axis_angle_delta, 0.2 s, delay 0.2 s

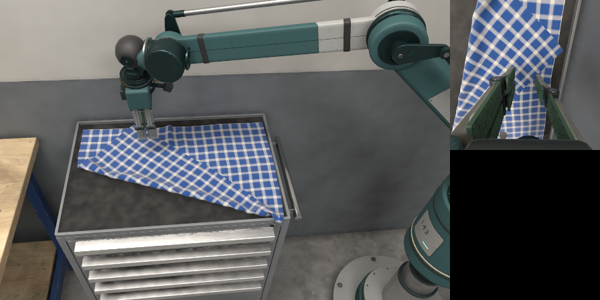R 1080 -303 104, -3 -8 -100, 1 -100 8, 44. Camera 963 621 1014, -10 -66 -74, -99 11 4

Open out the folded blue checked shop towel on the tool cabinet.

position: 4.9 -5.2 -0.5; rotation: 0.94 -0.34 -0.03 4.1; gripper: 4.7
